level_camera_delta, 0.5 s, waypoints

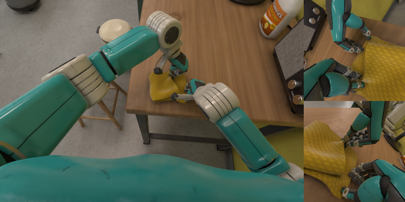R 104 402 204, -20 98 5, 23 0 97, 17, tips 10 18 82, 14 44 83, 2 45 83, -8 44 81, -18 46 72. L 63 384 264, -25 96 9, -96 -26 11, 0, tips 9 -26 83, 15 -34 83, 1 -32 84, -9 -29 81, -17 -30 72. Camera 415, 0 91 42, 100 0 0

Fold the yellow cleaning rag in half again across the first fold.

R500502500500500500503t498498501i500501500m500500500r500501500l500500500 L525498491t505468482i496518491m503509495r500501500l500500500
